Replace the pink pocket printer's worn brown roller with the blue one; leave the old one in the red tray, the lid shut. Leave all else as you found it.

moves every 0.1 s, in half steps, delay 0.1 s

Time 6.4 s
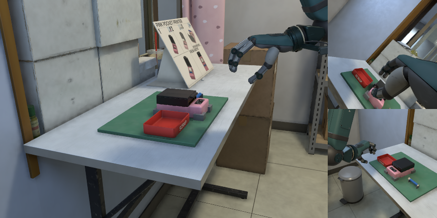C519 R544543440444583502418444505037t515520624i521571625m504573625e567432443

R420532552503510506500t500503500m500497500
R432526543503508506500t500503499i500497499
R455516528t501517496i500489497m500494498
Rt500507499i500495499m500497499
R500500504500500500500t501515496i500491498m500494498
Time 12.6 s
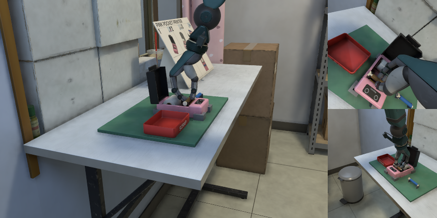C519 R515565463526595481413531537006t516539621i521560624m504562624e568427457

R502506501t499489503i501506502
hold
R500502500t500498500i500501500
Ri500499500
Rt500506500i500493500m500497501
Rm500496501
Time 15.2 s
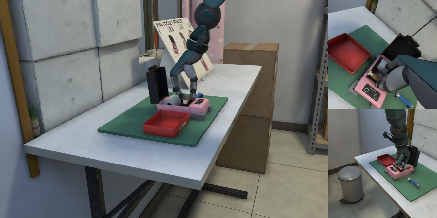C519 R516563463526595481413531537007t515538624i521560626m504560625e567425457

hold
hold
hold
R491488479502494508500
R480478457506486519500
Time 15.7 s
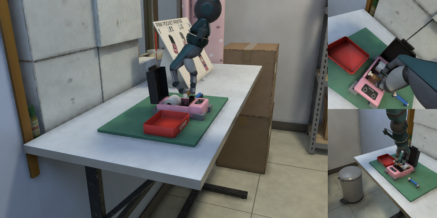C519 R515559462525595481412531537007t515538624i521560625m504560625e567421456

R471480444508480523500
R466490436507480524500
R464496435506480523500
R464500435506480523500
R463510433506480523500
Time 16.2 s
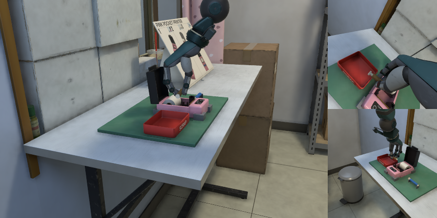C519 R506556447507599490403509521007t515538624i521560625m504560625e565420446

R467522435506482523500
R476536451504486518500
R487542468502492513500
R495530484
hold
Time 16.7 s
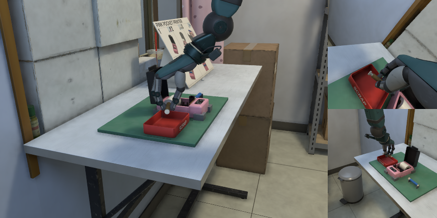C519 R499564435492600494401493508007t515538624i521560625m504560625e567433439

hold
R500500500500500500500
R500502500
R500516500
R500530500
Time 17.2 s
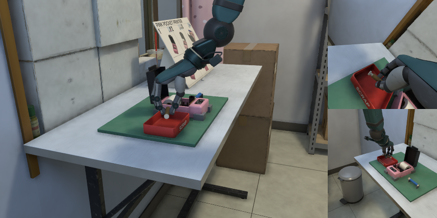C519 R499565434492599494401493508007t515538624i521560625m504560625e567435439

R500536500
R500532500
R500522500
R500510500t501513496i500490497m501494498
R500504500
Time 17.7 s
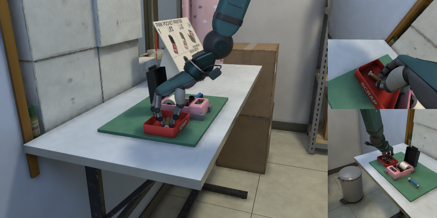C519 R499572434492599494401493508007t515538624i521560625m504560625e570442439

hold
hold
Rt501511497i500493498m500496499
Rt500504499i500498499m500499499
Rt500499500i500501500m500501500
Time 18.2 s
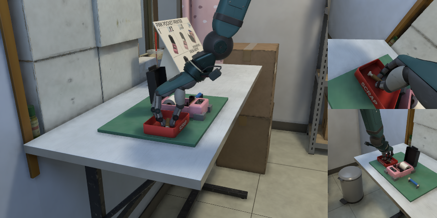C519 R499573434492599494401493508007t514537625i521559625m505560625e570443439

Rt500497500i500503500m500503500
Rt500495500i500505500m500505500
Rt500489500i500507500m500507500
Rt501489499i500505500m500504500
Rt501490499i500501500m499500500
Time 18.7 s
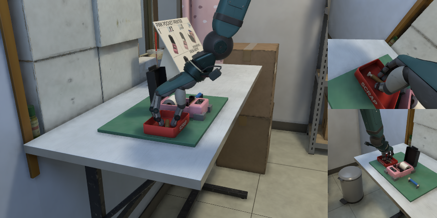C519 R499573434492599494401493508020t515532625i521566625m505567625e570443439

R500498500t501493499
R501476503m500498500
R504450505501500498500t500500501
R512432516501502494500t500503501
R523428528501504489500t500505501
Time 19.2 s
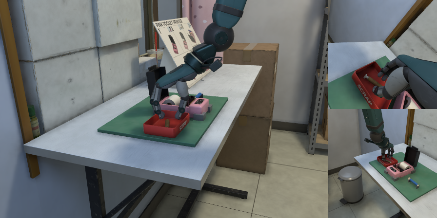C519 R500564436494600494401494509026t516524624i521566625m504565625e567432440

R539446555501508485500
R553470578501512480500
R557488592501514480500
R555496597500516479500
R550500602500518479500
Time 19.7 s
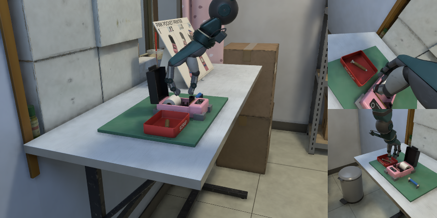C519 R512556453507600495402507518022t516528625i521566625m504565625e565418449

R544500605498518478500
R536500607497518480500
R529502606497518480500
R524514604496518482500
R519528592495514484500
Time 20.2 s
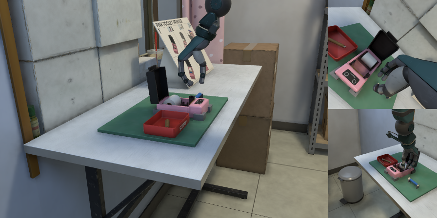C519 R522556480524597490410526534022t516528625i521566625m504565625e569416466

R510542566496510486500
R504550539498504492500
R502534517
R502512505500500500500
hold
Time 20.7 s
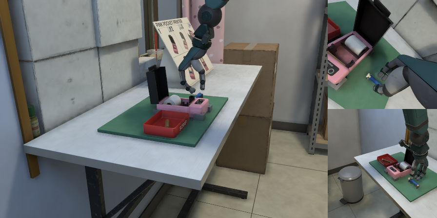C519 R524566492531594486415534539022t516528625i521566625m504565625e574429474

hold
R504510502
R505522503
R505524503
R502520501
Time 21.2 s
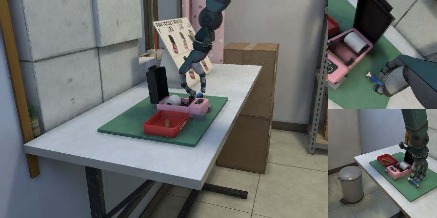C519 R525569492531594486415534539022t516528625i521566625m504565625e575433474

R500514500
R500510500
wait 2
R500500500
hold
Rt499505500i500495500m500495500
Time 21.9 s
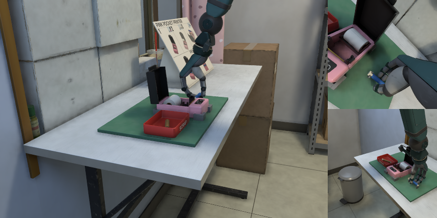C519 R525572492531594486415534539022t516528625i521566625m504565625e575436473

hold
R500500500500500500500t500506500i500495500m500495500
Rt500505500i500494500m500495500
Rt500505500i500495500m500495500
Ri500494500m500499500
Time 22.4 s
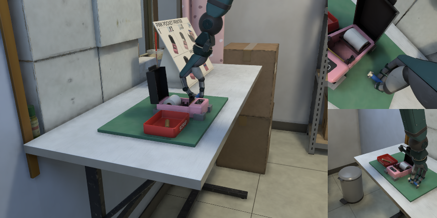C519 R525571492531594486414534539009t515535625i522559626m504559626e575436473

Rt500504499i499497499m500498499
Rt501509497i499495498m500497498
Rt501514494i499492496m500495497
hold
Rt501514495i499490496m500494497
Rm500494498
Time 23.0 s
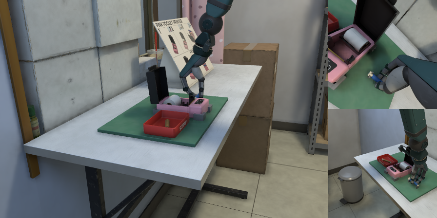C519 R525572492531594486415534539007t515536624i521558625m504559625e575436473

hold
hold
R500482500
R500460500500502500500
R497436494497506501500
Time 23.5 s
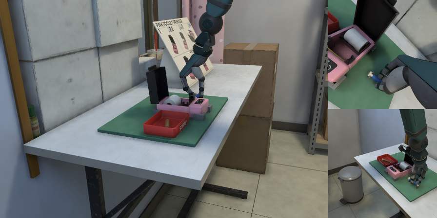C519 R525569492531594486415534539007t515536624i520558625m504558625e574431474

R494424481497508501500
R482440449496504503500
R469468418495498502500
R462488401496496500500
R463498399495494502500
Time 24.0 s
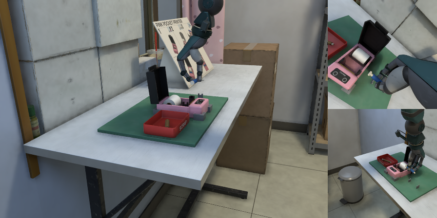C519 R522555482529594482415533541007t515536624i520558625m504558625e570418469

R469514418
R479530441497498501500
R487534468497500501500
R495528488
R499516497
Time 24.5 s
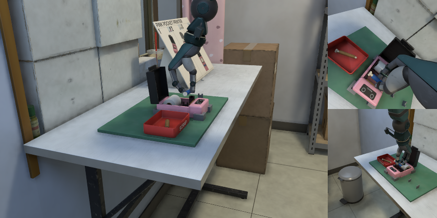C519 R515561463529594480414534537007t515536624i520558625m504558625e567425457

hold
hold
R501504498
R501506498500498500500
R501504498
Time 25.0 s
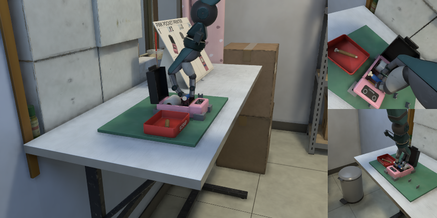C519 R515563463528594480414534537007t515536624i520558625m504558625e568426457

hold
hold
R500502500
R500506500
R500508500
R500508500
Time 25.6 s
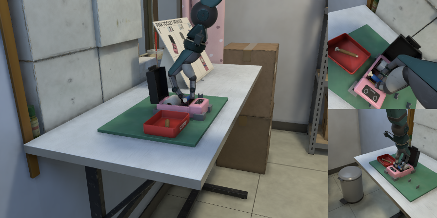C519 R515564463529594480413534536007t515536624i520558625m504558625e568428457

R500510500
R500510500
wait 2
Rt501510497i500493498m500496498
Rt500504499i500498499m500499499
Rt500499500i500501500m500501500
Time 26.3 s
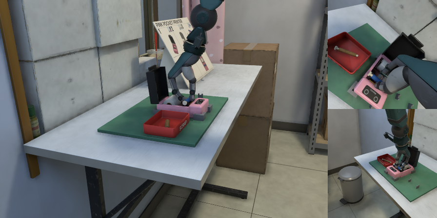C519 R515565463529594480413534536007t515536624i520557625m504558625e568429457

Rt500497500i500503500m500503500
Rt500496500i500504500m500505500
hold
hold
Rm500505501
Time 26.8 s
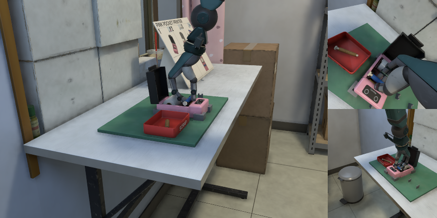C519 R515566463528594481413534536014t514531624i521562625m504560624e568429457

hold
R498496499m500506502
R498490499m500506502
R499480497m500505502
R501474498
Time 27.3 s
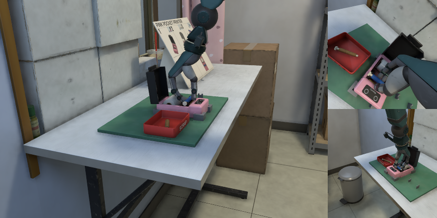C519 R515565463528594481413534537017t514531624i521562625m504563625e568428457

R500480500i500501500m500499500
Rm500498499
hold
hold
R500460500502496505500t501488500i500512500m500511500
